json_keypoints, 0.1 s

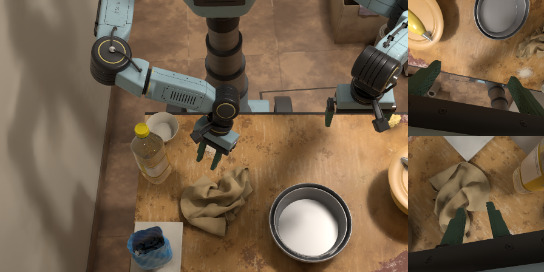R 481 -33 143, 37 -27 -89, -51 -86 5, 35. L 489 318 389, 0 0 -100, 0 -100 0, 110. Camera 1078 71 1468, -45 -8 -89, -4 100 -7
{"right": {"points": [436.3, -0.9, 250.3, 494.6, -9.7, 142.2, 466.4, -56.7, 144.8]}, "left": {"points": [489.3, 318.4, 509.5, 489.2, 253.4, 389.5, 489.3, 383.4, 389.5]}}

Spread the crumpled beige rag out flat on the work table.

{"right": {"points": [437.8, -5.5, 197.9, 501.5, -16.1, 93.1, 471.5, -62.1, 93.9]}, "left": {"points": [489.3, 318.5, 509.9, 489.3, 253.5, 389.9, 489.3, 383.5, 389.9]}}
